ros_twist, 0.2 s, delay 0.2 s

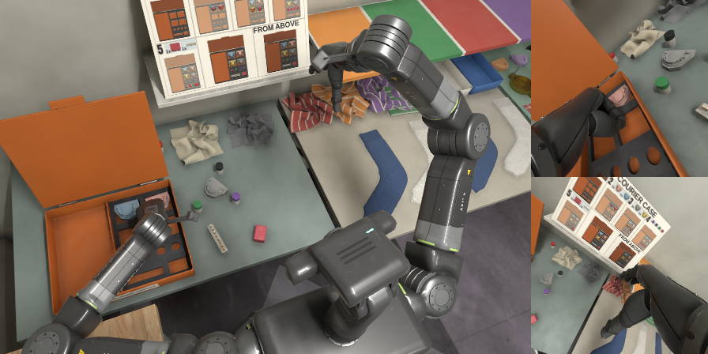R 471 -149 1306, 0 0 -100, 100 0 0, 96, tips 15 -12 123, 21 106 124, 4 106 125, -13 107 122, -28 104 102. L 481 278 859, 2 0 -100, -100 0 -2, 0, tips 14 -44 124, 16 -52 126, 6 -44 64, -10 -41 57, -22 -41 52. Base. Camera -26 212 1901, 46 -23 -86, -34 -94 7

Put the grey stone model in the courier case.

right_twist: {linear: {x: 0.000, y: 0.000, z: 0.000}, angular: {x: 0.00, y: 0.00, z: 0.00}}
right_gripper: {position: 0.096}
right_thumb: {thumb_x: 0.000, thumb_y: 0.000, thumb_z: 0.000}
right_index: {index_x: 0.000, index_y: 0.000, index_z: 0.000}
right_middle: {middle_x: 0.000, middle_y: 0.000, middle_z: 0.000}
right_ring: {ring_x: 0.000, ring_y: 0.000, ring_z: 0.000}
right_little: {little_x: 0.000, little_y: 0.000, little_z: 0.000}
left_twist: {linear: {x: 0.011, y: -0.023, z: 0.105}, angular: {x: 0.00, y: 0.00, z: -0.04}}
left_gripper: {position: 0.031}
left_thumb: {thumb_x: -0.005, thumb_y: 0.220, thumb_z: 0.032}
left_index: {index_x: -0.017, index_y: -0.198, index_z: 0.032}
left_middle: {middle_x: 0.000, middle_y: 0.002, middle_z: 0.028}
left_ring: {ring_x: 0.000, ring_y: 0.005, ring_z: 0.025}
left_little: {little_x: 0.002, little_y: 0.007, little_z: 0.022}
cmd_vel: {linear: {x: 0.000, y: 0.000}, angular: {z: 0.00}}
